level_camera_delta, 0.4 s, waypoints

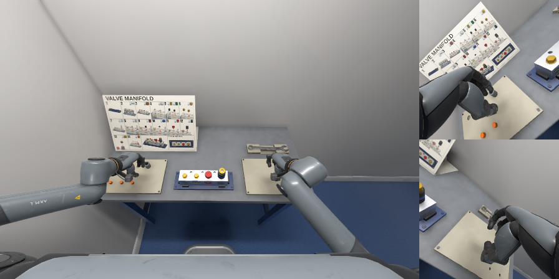R 270 605 308, 0 100 -1, -1 1 100, 16, tips 17 24 107, 26 69 109, 6 44 75, -13 40 66. L -315 621 323, 0 100 1, -14 1 -99, 29, tips 16 -24 123, 26 -69 124, 6 -69 124, -13 -40 67. Base. Head 0 52. Camera 752, 0 78 62, 100 0 0

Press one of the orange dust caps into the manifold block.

R500500500500500500501t500500500i500500500m500500499r500500500 L427546502500483501502t500500500i500500500m500500500r500500500 B500500500 E500500
